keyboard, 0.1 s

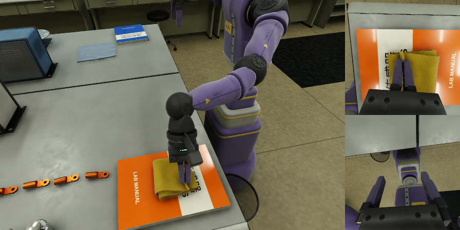R 7 234 750, 0 100 0, -20 0 98, 68. L 18 446 254, 5 87 -48, -100 1 -9, 3. Camera 495, -2 68 73, 100 3 0

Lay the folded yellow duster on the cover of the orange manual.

L> d2 r6 w1 e1 j1 x2
